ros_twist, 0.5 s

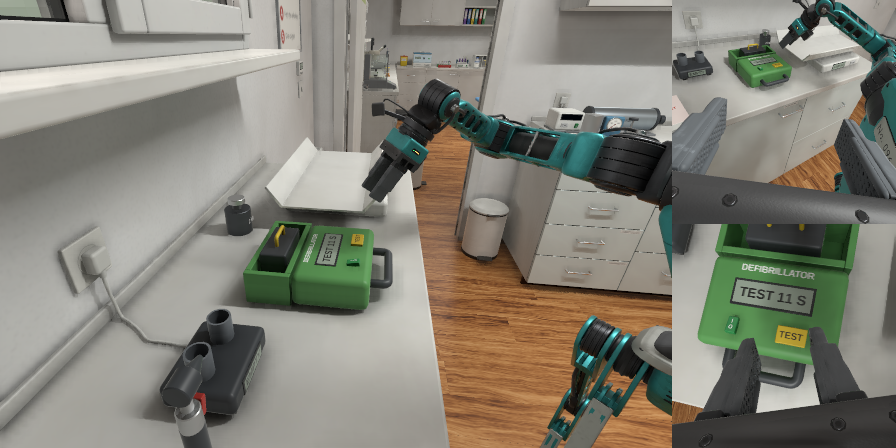R 339 -547 191, 51 -24 -82, -42 -91 0, 44. L 268 93 384, 12 -95 -28, -99 -12 -2, 94. Camera 815 -53 468, -54 -70 -46, -80 61 1

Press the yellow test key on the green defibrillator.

right_twist: {linear: {x: -0.011, y: 0.004, z: 0.026}, angular: {x: 0.00, y: 0.00, z: 0.00}}
right_gripper: {position: 0.094}
left_twist: {linear: {x: 0.000, y: 0.000, z: 0.000}, angular: {x: 0.00, y: 0.00, z: 0.00}}
left_gripper: {position: 0.094}
